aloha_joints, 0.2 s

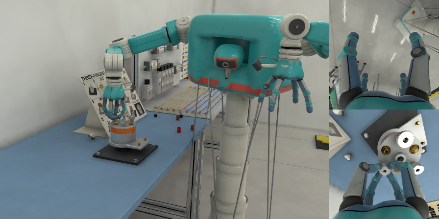R joints 53 52 -58 98 71 -88 16, 462 -267 143, 0 0 -100, 80 60 0, 13, tips 0 -13 122, 15 0 121, 0 14 121, -12 0 122. L joints 38 81 -24 128 -86 101 -37, 338 366 305, 0 0 -100, 0 -100 0, 126, tips 0 73 123, 73 0 123, 0 -73 123, -73 0 123. Torso joints 551. Base. Camera 1255 792 536, -69 -68 -26, -71 71 3
[0.660, 1.422, -0.420, 2.226, -1.496, 1.769, -0.645, 1.00, 0.000, 0.073, 0.123, 0.073, 0.000, 0.123, 0.000, -0.073, 0.123, -0.073, 0.000, 0.123, 0.919, 0.907, -1.005, 1.707, 1.239, -1.533, 0.273, 0.11, 0.000, -0.013, 0.122, 0.015, 0.000, 0.121, 0.000, 0.014, 0.121, -0.012, 0.000, 0.122, 0.551, 0.000, 0.000, 0.000]

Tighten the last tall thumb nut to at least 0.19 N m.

[0.656, 1.425, -0.418, 2.225, -1.496, 1.766, -0.649, 1.00, 0.000, 0.073, 0.123, 0.073, 0.000, 0.123, 0.000, -0.073, 0.123, -0.073, 0.000, 0.123, 0.884, 0.879, -0.942, 1.706, 1.211, -1.577, 0.786, 0.00, 0.000, 0.010, 0.106, -0.014, 0.000, 0.099, 0.000, -0.016, 0.098, 0.018, 0.000, 0.097, 0.551, 0.000, 0.000, 0.000]
